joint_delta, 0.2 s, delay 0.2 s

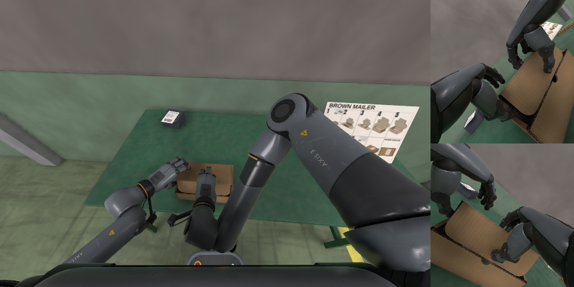R joints 93 13 -126 127 24 -110 157, 388 39 125, 48 -4 -87, 87 -8 48, 56, tips 17 10 124, 27 82 125, 6 83 125, -13 40 66. L joints -28 51 -25 136 18 -11 3, 421 139 133, 51 -31 -80, -57 57 -59, 64, tips 17 -6 123, 27 -87 125, 6 -87 124, -16 -87 121. Torso joints 763. Base. Head 0 49. Camera 127 0 665, 66 0 -75, 0 -100 0

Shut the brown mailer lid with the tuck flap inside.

R495502496491497516497498t500503500i500500500m500499500r500500502 L503499499497501499501499t501499501i500500500m500500500r500500500 B500500500 E499500
